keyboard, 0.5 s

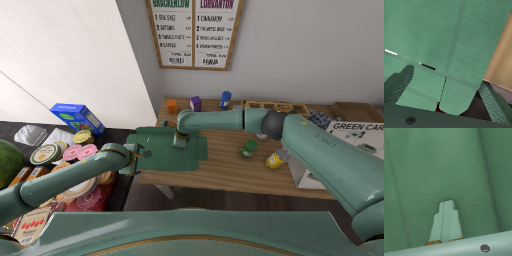R -86 573 307, -34 94 2, 4 0 100, 0. L -244 573 230, 2 94 34, -4 34 -94, 100. Base. Head 0 54. Camera 589, 0 81 58, 100 0 0

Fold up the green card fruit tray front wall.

L> r5 w6
